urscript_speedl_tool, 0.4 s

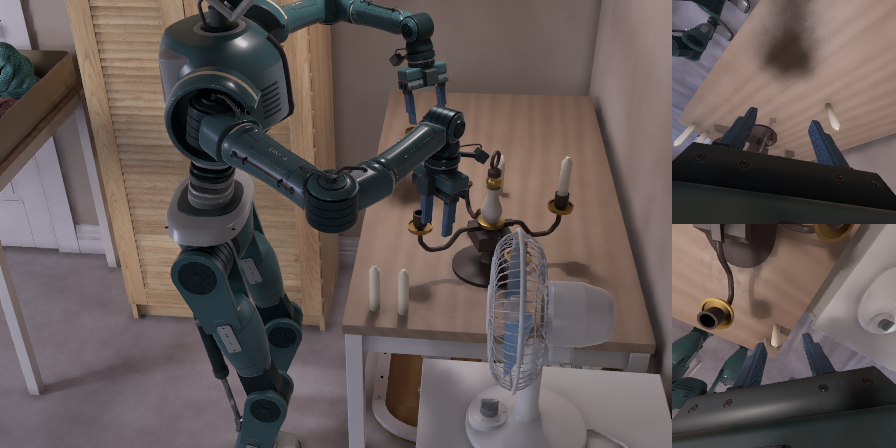R 165 906 1393, -4 100 -5, 56 -2 -83, 50. L 189 897 1855, 12 97 -23, 88 0 47, 72. Base. Camera 1940, -2 54 84, 100 3 0

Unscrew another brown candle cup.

speedl(in_tool([0.034, 0.023, -0.004, 0.03, 0.02, 0.67]), a=5) # right
rq_move(139) # right
speedl(in_tool([0.000, 0.000, 0.000, 0.00, 0.00, 0.00]), a=5) # left
rq_move(88) # left
set_base([0.000, 0.000, 0.000])
